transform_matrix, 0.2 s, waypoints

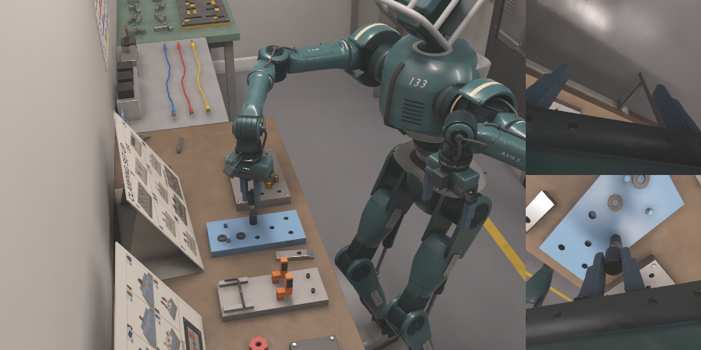R 556 -38 118, 1 1 -100, 67 -74 0, 21. L 269 352 226, 0 0 -100, 0 100 0, 110. Base. Camera 1127 1121 1108, -38 -72 -58, -87 48 -3
right matrix: 0.738 0.675 0.006 0.556 0.675 -0.738 0.005 -0.038 0.008 0.000 -1.000 0.118; gripper: 0.021
left matrix: -1.000 0.000 0.000 0.269 0.000 1.000 -0.001 0.352 0.000 -0.001 -1.000 0.226; gripper: 0.110
base: 0.000 0.000 0.000

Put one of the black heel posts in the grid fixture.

right matrix: 0.813 0.582 0.000 0.541 0.582 -0.813 -0.003 -0.093 -0.002 0.002 -1.000 0.122; gripper: 0.010
left matrix: -1.000 0.000 0.000 0.269 0.000 1.000 0.000 0.351 0.000 0.000 -1.000 0.226
